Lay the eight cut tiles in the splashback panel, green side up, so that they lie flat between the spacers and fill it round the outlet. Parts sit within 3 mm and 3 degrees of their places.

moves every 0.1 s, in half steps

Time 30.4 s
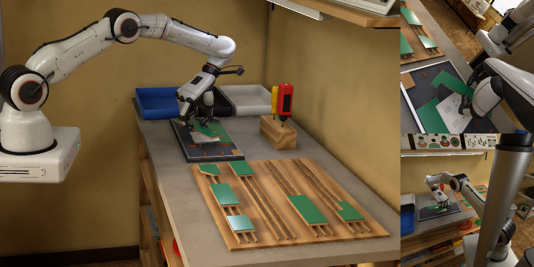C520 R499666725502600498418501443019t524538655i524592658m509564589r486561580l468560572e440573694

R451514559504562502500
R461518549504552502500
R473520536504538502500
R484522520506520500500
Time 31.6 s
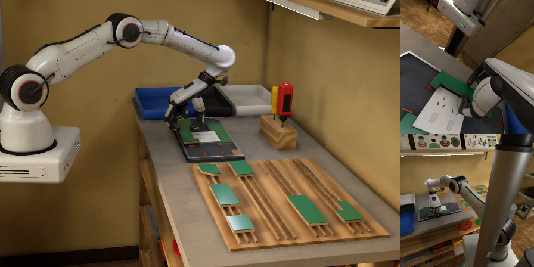C520 R490675737500600496402499482019t524538655i524592658m509564589r486561580l468560572e442578695

R500510502492498500500
R498506500
R498502496
R498502496
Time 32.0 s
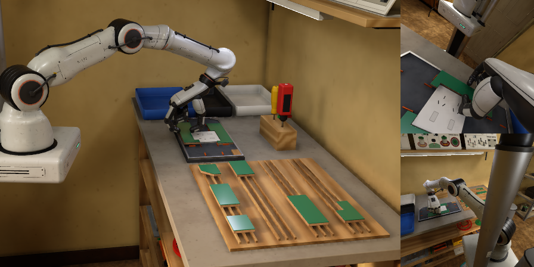C520 R490677737500600492402499481019t524538655i524592658m509564589r486561580l468560572e442581697

hold
hold
Rt502511496i502489494
Rt501505499i501495498
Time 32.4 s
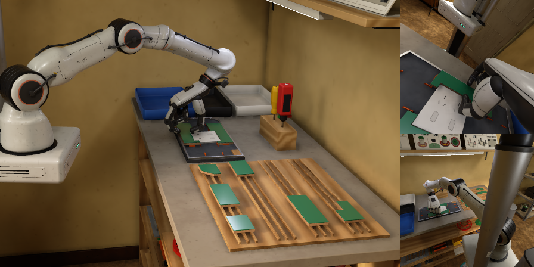C520 R490677737500600492402499481019t524538655i524592657m509564589r486561580l468560572e442581697

Rt500499500i500501500
hold
Rt499498499i499503500
R498498498t499495500i499507500m500499505r500499502l501498503
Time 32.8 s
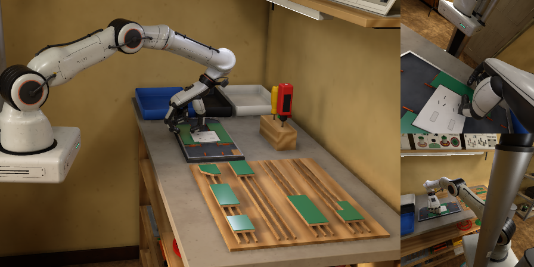C520 R490677737500600492402499481022t524537655i524594657m509564589r486561580l468560572e442581697

Rt499496499i499506499m500498510r500495505l501498505
Rt500498499m500497511r500497509l501497508
Rm500499510r500499505l501498507
Rt500501500m500500506r500500503l500500504
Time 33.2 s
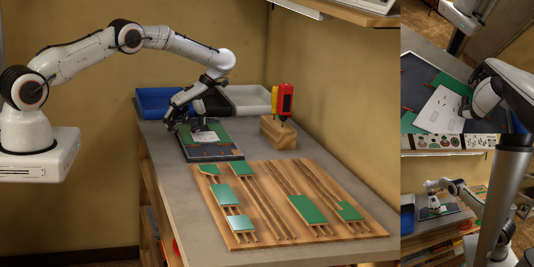C520 R490677737500600492402499481026t524534654i523599656m509561602r486557588l469556580e442581697

Rm500501504r500500503l501500502
R498488498m500500502l501500503
R498472498r500500503l501499504
R506456488500490500500r500500503l500500502
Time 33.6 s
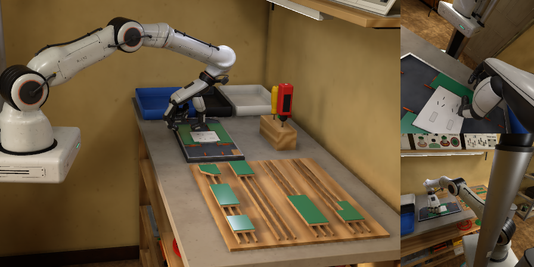C520 R490673737500600492402499480025t523534655i523599656m509562605r486557591l470556584e442580696

R518446474500476500500r500500503l500500501
R531448453500464500500
R543452435498452500500
R545468431496454500500
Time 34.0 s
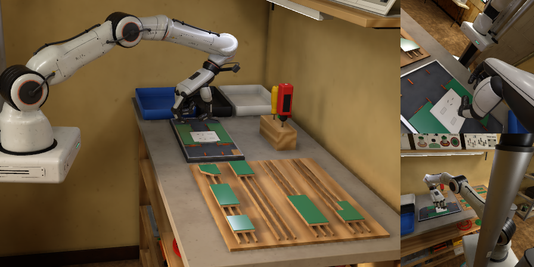C520 R499663727503600494412500452025t523534655i523599656m509562605r486557593l469556584e441576694

R541482437496464500500
R531492451496480500500
R521496466496490500500
R508498482
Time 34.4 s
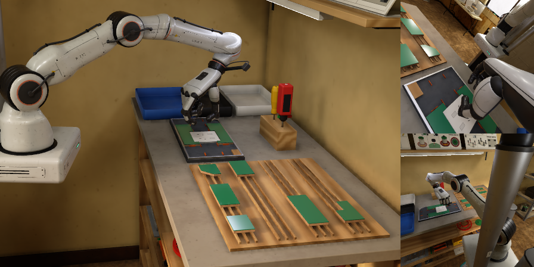C520 R505661718503600494420498441025t523534655i523599656m509562605r486557593l469556584e442575692

R502500492
hold
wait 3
Ri500500501
Rt501495507i500507509m499500509
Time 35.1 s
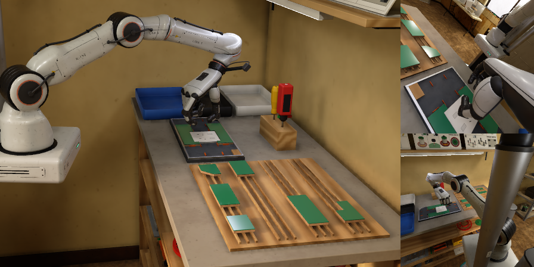C520 R506661718503600493420498441025t523534655i523599657m509562605r486557593l469556584e443576692

Rt500481519i501524520m498511538
Rt502465522i506540520m498546565
Rt501459514i506539510m500578561
Rt499470503i508519501m502569533
